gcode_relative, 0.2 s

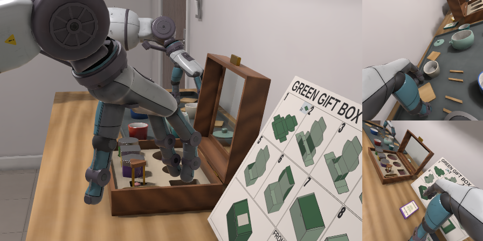R 647 -565 165, 0 0 -100, 85 53 0, 119, tips 21 -14 152, 30 130 154, 6 130 155. L 909 436 38, 1 -1 -100, -72 70 -2, 73, tips 21 -11 153, 30 -105 155, 5 -105 155. Base. Camera 582 -1235 423, 17 95 -26, 98 -17 1

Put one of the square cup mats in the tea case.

T2 G91 G1 X-0.3 Y-0.7 Z-2.1 A0.0 B0.0 C0.0 S69.8
T2 M100 (thumb) -0.1 -3.0 0.2
T2 M100 (index) -0.2 1.4 0.0
T2 M100 (middle) 0.0 1.0 0.0
